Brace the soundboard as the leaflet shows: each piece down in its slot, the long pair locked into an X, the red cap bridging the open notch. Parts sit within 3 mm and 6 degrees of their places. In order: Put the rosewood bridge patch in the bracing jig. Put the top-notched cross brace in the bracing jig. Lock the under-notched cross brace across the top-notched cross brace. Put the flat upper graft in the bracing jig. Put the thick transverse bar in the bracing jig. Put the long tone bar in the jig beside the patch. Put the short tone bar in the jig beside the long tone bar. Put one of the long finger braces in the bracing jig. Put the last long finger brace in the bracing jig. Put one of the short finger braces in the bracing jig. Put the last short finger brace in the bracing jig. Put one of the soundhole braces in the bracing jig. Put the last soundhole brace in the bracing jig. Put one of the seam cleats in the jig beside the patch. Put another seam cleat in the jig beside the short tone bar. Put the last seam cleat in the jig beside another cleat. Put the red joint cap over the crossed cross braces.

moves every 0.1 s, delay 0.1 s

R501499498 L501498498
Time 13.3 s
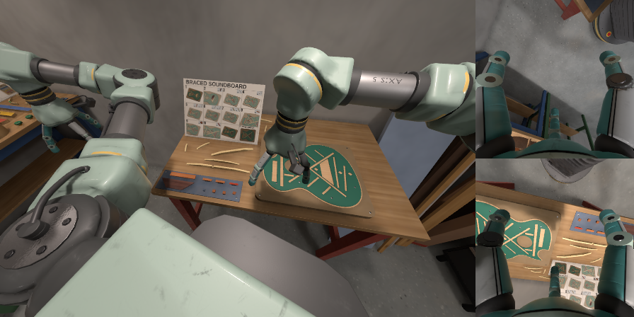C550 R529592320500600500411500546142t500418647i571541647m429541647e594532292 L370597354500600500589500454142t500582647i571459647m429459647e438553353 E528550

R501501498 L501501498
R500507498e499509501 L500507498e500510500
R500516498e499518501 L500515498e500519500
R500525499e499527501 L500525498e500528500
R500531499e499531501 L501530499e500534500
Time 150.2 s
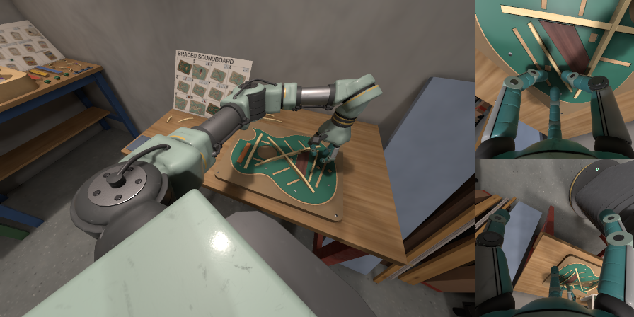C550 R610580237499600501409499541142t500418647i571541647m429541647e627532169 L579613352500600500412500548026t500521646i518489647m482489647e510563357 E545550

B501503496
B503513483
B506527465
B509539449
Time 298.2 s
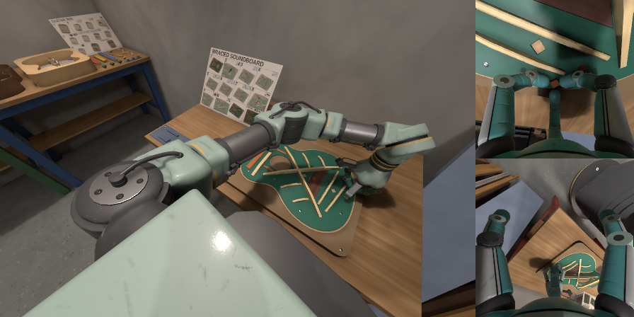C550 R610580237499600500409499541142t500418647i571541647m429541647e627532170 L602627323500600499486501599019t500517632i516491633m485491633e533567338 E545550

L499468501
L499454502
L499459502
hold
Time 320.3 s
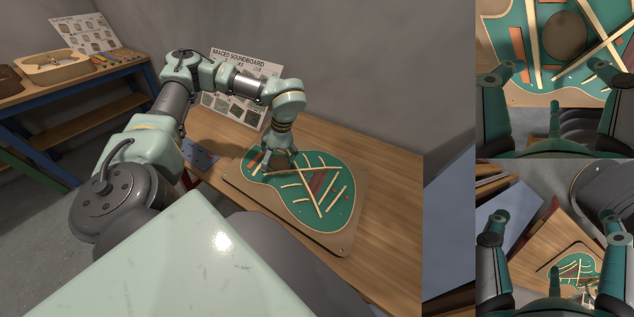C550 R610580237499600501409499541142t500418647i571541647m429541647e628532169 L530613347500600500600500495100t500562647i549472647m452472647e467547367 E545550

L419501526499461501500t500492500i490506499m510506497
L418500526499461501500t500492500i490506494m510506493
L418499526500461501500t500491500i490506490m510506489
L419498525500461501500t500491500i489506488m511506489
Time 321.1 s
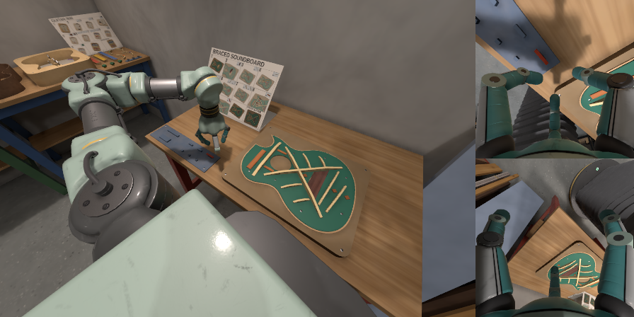C550 R610580237500600500409499541142t500418647i571541647m429541647e628532170 L479614365500600499567500574044t500537639i523486633m477487632e412553349 E545550

L482522504t500491495i497502500m503502500
L492515501t500493499
L497508499500500500500t500495500i499501500m502501500
L499504498t500496500
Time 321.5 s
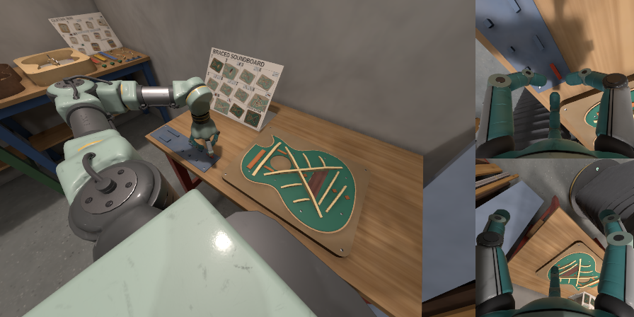C550 R610580237500600500409499541142t500418647i571541647m429541647e628532170 L472622367499600500560500580031t500526633i519489633m481489632e405555344 E545550

Lt500497500
Lt500495498i496502498m503502498
L500499499t500499499i498501499m502501499
Lt500499500i500500501m499500500
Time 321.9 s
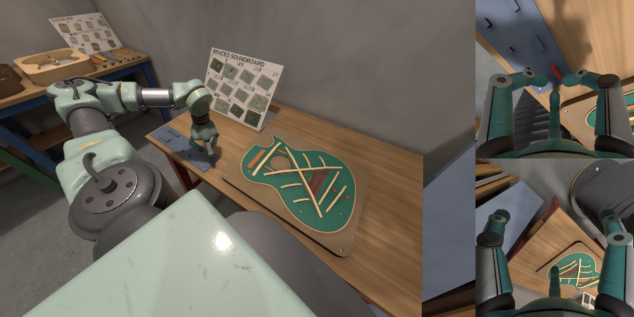C550 R610580237500600500409499541142t500418647i571541647m429541647e628532170 L472622366500600500560500580025t500521632i517490632m483490632e405555343 E545550

Lt500501501i502499501m498499501
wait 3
L501499498
hold
hold
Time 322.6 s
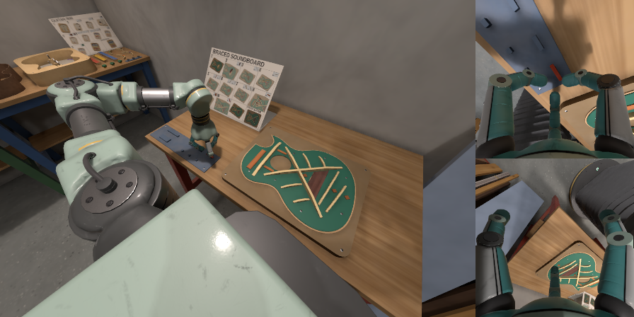C550 R610580237500600500409499541142t500418647i571541647m429541647e628532170 L472623366500600500560500580027t500521632i519489632m481489632e405555343 E545550

hold
hold
L499506498
L499514497
L499519497
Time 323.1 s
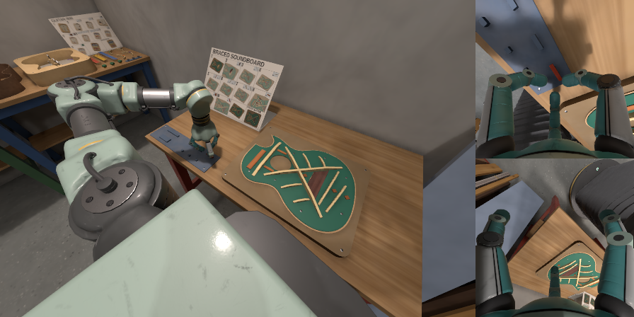C550 R610580237500600500409499541142t500418647i571541647m429541647e628532170 L472624366500600500560500580027t500521632i519489632m481489632e406555344 E545550

L499518498
L499514499
L499509499
L500505499
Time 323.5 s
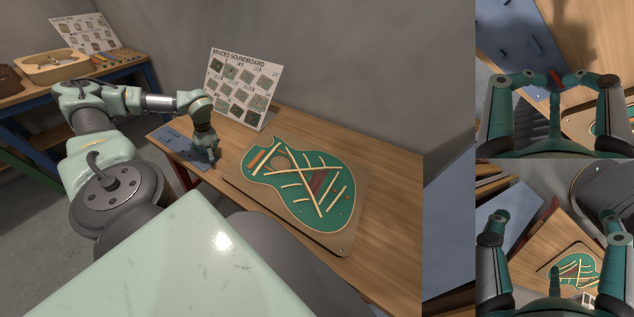C550 R610580237500600500409499541142t500418647i571541647m429541647e628532170 L472630366500600500560501580027t500521632i519489632m481489632e406556344 E545550

L500503499
hold
hold
L500500499
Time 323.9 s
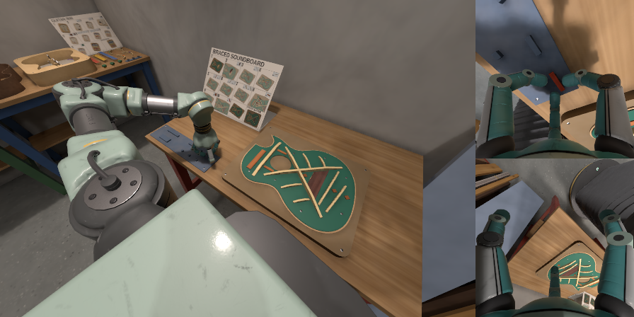C550 R610580237500600500409499541142t500418647i571541647m429541647e628532170 L472631366500600500560500580027t500521632i519489632m481489632e406556344 E545550

hold
hold
hold
L499498499t500495500i496502500m503502500
Lm504502500
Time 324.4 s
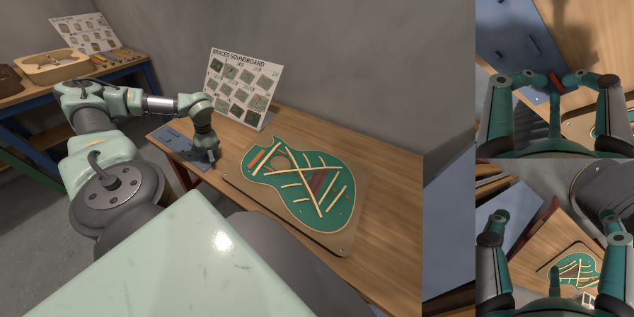C550 R610580237500600500409499541142t500418647i571541647m429541647e628532170 L472632366500600500560500580027t500521632i519489632m481490632e407556345 E545550

Lt500495500i496502500
Lt500496500i496502500m504502500
Lt500497500i496502500m504502500
Lt500496500i496503500m504502500
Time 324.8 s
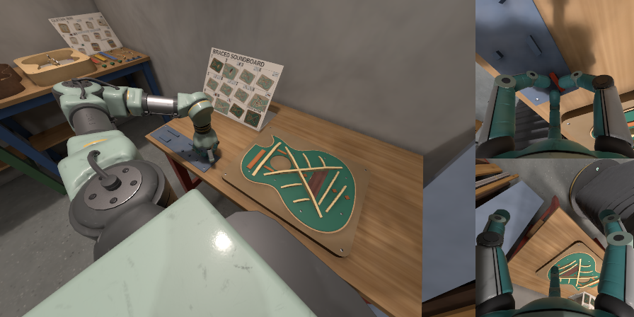C550 R610580237500600500409499541142t500418647i571541647m429541647e628532170 L472631366500600500560500580015t500515632i514492633m486492632e406556344 E545550

Lt500496500i496503500m504502500
Lt500496500i496503500m504502500
Lt500501500i500500499m504503500
L500498499i501500499m504504500
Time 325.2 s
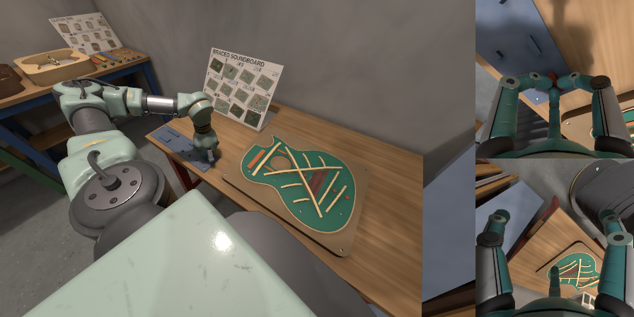C550 R610580237500600500409499541142t500418647i571541647m429541647e628532170 L472631366500600500560500580009t500513634i510493634m490493633e406556344 E545550

L499496499m505504499
L500492499t500497498i497502499m501502498
L500488499t500494497i495503498m502502497
L500484499m501502497
